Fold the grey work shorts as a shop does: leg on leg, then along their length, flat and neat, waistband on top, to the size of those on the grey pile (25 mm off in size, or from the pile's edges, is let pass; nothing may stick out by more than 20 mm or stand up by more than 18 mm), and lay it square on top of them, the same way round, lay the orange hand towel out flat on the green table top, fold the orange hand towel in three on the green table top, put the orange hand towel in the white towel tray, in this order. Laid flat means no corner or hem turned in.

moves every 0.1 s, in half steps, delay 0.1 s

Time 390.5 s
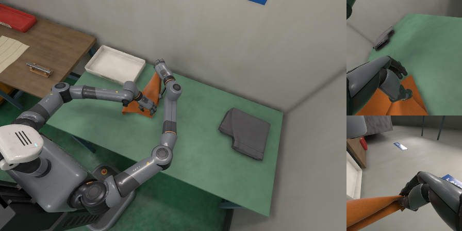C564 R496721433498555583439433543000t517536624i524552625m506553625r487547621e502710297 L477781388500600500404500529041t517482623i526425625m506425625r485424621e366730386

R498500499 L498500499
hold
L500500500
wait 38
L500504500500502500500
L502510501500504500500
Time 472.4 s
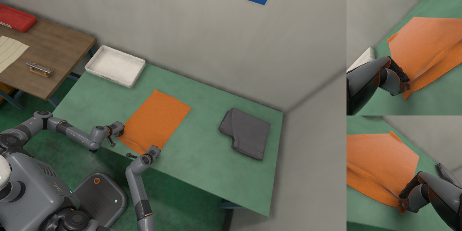C564 R488789319500600500557500582001t516533624i524550625m506551625r487547621e491726211 L437789352499600499443499418001t517465624i524448625m506448624r487452621e336754356

R506512501 L501510505
R505510503
L503510506
hold
R506512501 L501512505
hold
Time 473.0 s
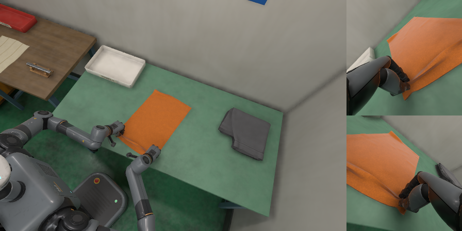C564 R488789320500600500557500582001t515533624i524550625m506551625r487547621e491726211 L438789352499600499443499418001t517465624i524448625m506448624r487452621e336754356

R504510500 L500510504
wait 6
R503504502 L501504505500500500500
R505498503501500498500 L501498505501498498500
R505492503t505532487i498481491 L503492506503498499500i498520491
R504486500502498497500 L501486505503498499500
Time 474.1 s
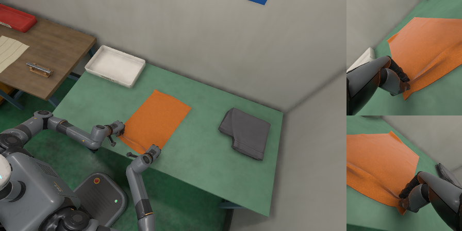C564 R489789320500600500557500582001t515533624i524550625m506551625r487547621e491726211 L438788353500600499444499417000t517465624i524448625m506448624r487452621e337754356

R503482502 L502480504504498498500
R503478502504498498500m500489494 L502478504504498498500
R502476504504498498500 L503476506505498499500m500508496
R502474504504498498500 L503474506506498497500
R503470506505498496500 L506470510507500495500
